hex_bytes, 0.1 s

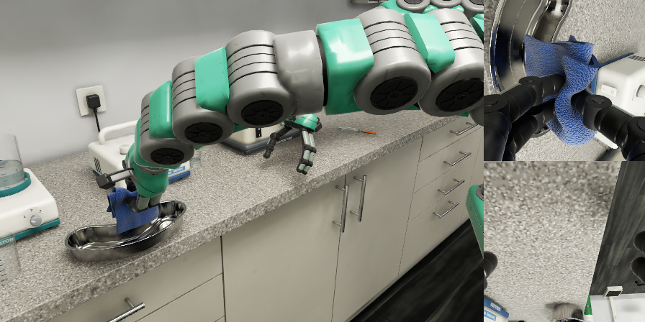R 103 416 932, -38 86 -33, 65 -1 -76, 110, tips 0 -64 145, 12 63 147, -12 63 146. L -205 344 632, -42 72 55, -43 -70 57, 3, tips 0 12 145, 12 -7 147, -12 -7 148. Camera 473, -1 41 91, 100 2 0

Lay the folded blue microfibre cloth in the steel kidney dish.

8008008008008008002088008008008008008008008008007FA7DB8157687FE7FFFFF800800800800800800800800800
